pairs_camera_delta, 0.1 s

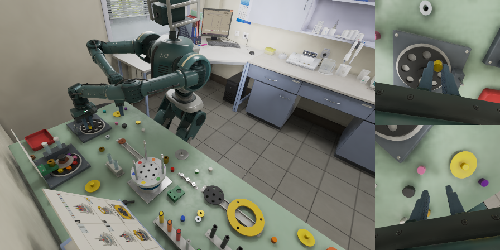R -394 -79 1113, -7 77 63, -32 -62 72, 33. L -534 2 1009, -7 78 63, -66 44 -61, 17. Base. Camera 739, 7 -77 -63

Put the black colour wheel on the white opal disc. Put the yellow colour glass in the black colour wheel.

R: position x=+0 y=+0 z=+0 rotation rx=+0.0 ry=-0.1 rz=+0.1 | L: position x=-6 y=+3 z=+1 rotation rx=-0.3 ry=-0.4 rz=+0.4 grip=-6 | base forward=+0 left=+0 turn_left=+0.0
